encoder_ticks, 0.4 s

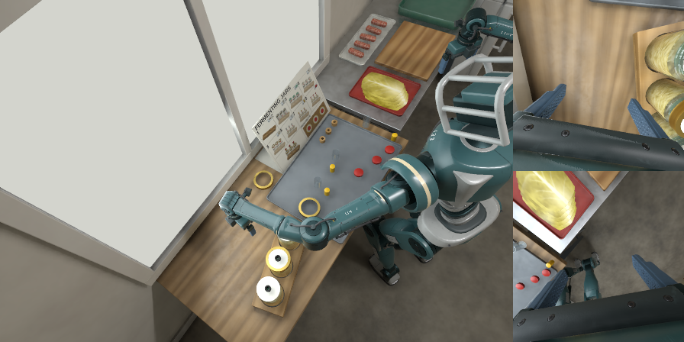R joints 100 73 -81 115 -79 105 -127, 379 -335 286, 0 0 -100, -17 -99 0, 110. L joints 62 90 -67 59 -87 86 -105, 319 708 156, 0 0 -100, -96 -26 0, 106. Torso joints 393. Base. Camera -214 710 1400, 49 -11 -87, -49 -86 -16
3184,2881,1127,3359,1146,3246,608,110,2752,3068,1286,2721,1054,3023,849,106,393,0,0,2048

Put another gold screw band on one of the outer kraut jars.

3184,2881,1127,3359,1146,3245,608,110,2778,2936,1308,2627,980,3031,1088,108,393,0,0,2048
